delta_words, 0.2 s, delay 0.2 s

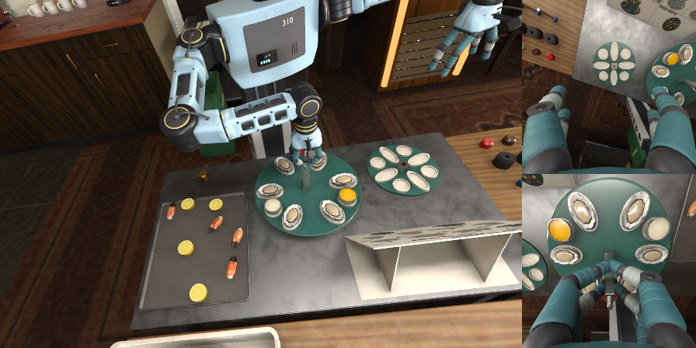R 50 604 535, 0 100 0, -100 0 -6, 0, tips 18 -3 129, 19 6 130, -19 11 130, -19 -9 130. L 451 397 640, 0 100 0, -92 0 -39, 112, tips 19 66 131, 19 -66 131, -19 -66 131, -19 66 131. Base. Camera 824, -12 77 63, 99 15 0

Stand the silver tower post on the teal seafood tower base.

R up 2 tipaway 0t500525482i500462468m500460469r500539468 L right 0 B500500500
